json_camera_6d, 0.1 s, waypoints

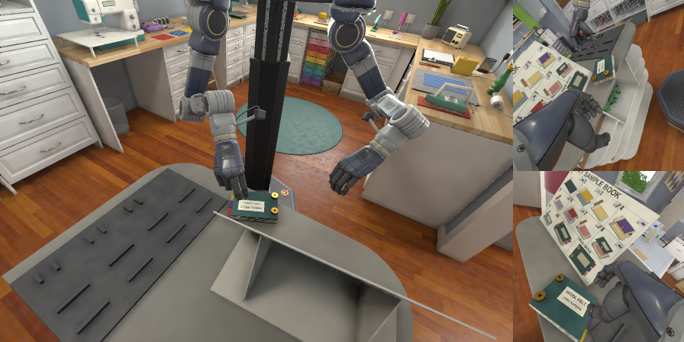R -41 47 652, 16 74 65, 10 64 -76, 40, tips 15 19 125, 24 74 125, 6 74 125, -10 41 66, -22 39 59. L 263 38 707, -8 73 68, 93 -19 31, 41, tips 15 -19 124, 21 -75 125, 4 -74 125, -12 -75 121, -28 -76 109. Base. Camera 597, 7 -72 -69
{"right": {"position": [-0.041, 0.047, 0.652], "rotation": [0.983, -0.180, -0.028, 0.096, 0.644, -0.759], "gripper": 0.040, "thumb": [0.015, 0.019, 0.125], "index": [0.024, 0.074, 0.125], "middle": [0.006, 0.074, 0.125], "ring": [-0.010, 0.041, 0.066], "little": [-0.022, 0.039, 0.059]}, "left": {"position": [0.263, 0.038, 0.707], "rotation": [-0.354, -0.661, 0.662, 0.932, -0.193, 0.306], "gripper": 0.041, "thumb": [0.015, -0.019, 0.124], "index": [0.021, -0.075, 0.125], "middle": [0.004, -0.074, 0.125], "ring": [-0.012, -0.075, 0.121], "little": [-0.028, -0.076, 0.109]}, "base": [0.000, 0.000, 0.000]}

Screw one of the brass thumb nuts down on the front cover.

{"right": {"position": [-0.042, 0.047, 0.652], "rotation": [0.982, -0.187, -0.026, 0.103, 0.643, -0.759], "gripper": 0.040, "thumb": [0.015, 0.019, 0.125], "index": [0.024, 0.074, 0.125], "middle": [0.007, 0.074, 0.125], "ring": [-0.010, 0.041, 0.066], "little": [-0.021, 0.040, 0.059]}, "left": {"position": [0.262, 0.038, 0.707], "rotation": [-0.353, -0.660, 0.663, 0.933, -0.194, 0.304], "gripper": 0.040, "thumb": [0.015, -0.019, 0.124], "index": [0.021, -0.074, 0.125], "middle": [0.004, -0.074, 0.125], "ring": [-0.012, -0.075, 0.121], "little": [-0.028, -0.076, 0.109]}, "base": [0.020, 0.050, -0.119]}
